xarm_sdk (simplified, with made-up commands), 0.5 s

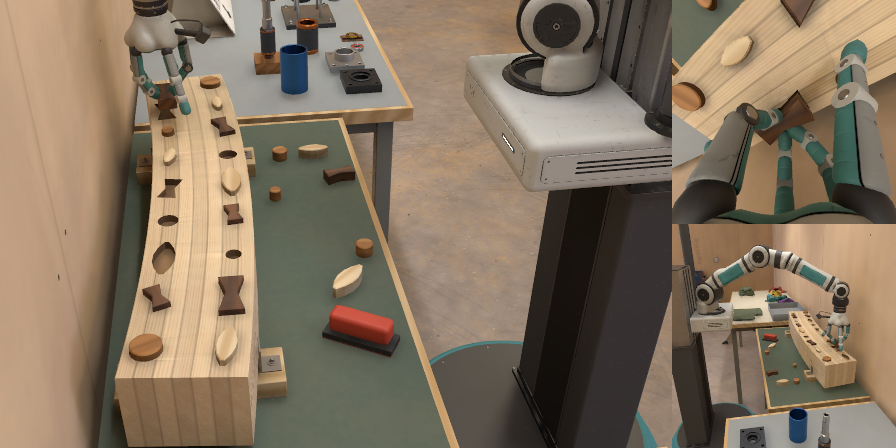R 683 -278 190, -1 0 -100, 99 12 -1, 14, tips 0 -16 146, 95 -31 143, 7 12 145, -7 13 145, -96 -31 143. Base. Camera 580 1144 826, -13 -82 -56, -99 15 0
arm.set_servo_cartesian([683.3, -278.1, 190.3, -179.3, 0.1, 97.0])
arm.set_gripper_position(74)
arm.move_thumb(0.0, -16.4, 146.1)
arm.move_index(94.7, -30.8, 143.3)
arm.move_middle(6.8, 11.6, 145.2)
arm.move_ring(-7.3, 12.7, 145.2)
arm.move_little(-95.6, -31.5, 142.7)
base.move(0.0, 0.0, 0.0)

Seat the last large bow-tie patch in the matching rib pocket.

arm.set_servo_cartesian([688.8, -276.0, 185.2, -179.7, 0.1, 97.1])
arm.set_gripper_position(0)
arm.move_thumb(0.0, -0.1, 136.0)
arm.move_index(100.2, -32.2, 139.5)
arm.move_middle(7.7, -2.6, 139.1)
arm.move_ring(-8.5, 0.4, 140.1)
arm.move_little(-99.6, -32.8, 139.8)
